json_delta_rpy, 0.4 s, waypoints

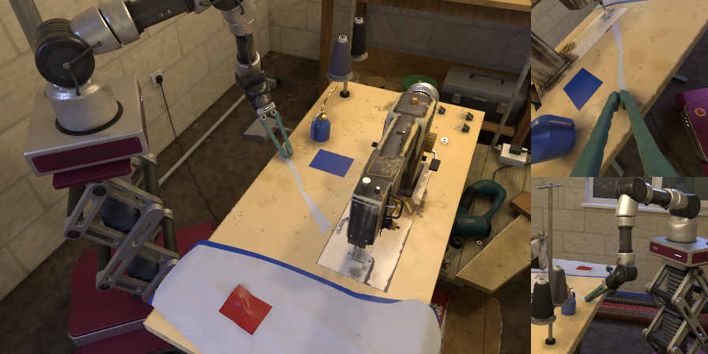R 553 -42 20, 22 -73 -65, -97 -9 -22, 0. Camera 264 -966 856, 16 70 -70, 96 -28 -5

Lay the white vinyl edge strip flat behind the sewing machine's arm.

{"arm": {"position": {"x": 35.5, "y": 34.9, "z": -2.0}, "rotation": {"roll": 0.5, "pitch": 0.4, "yaw": 0.2}}}
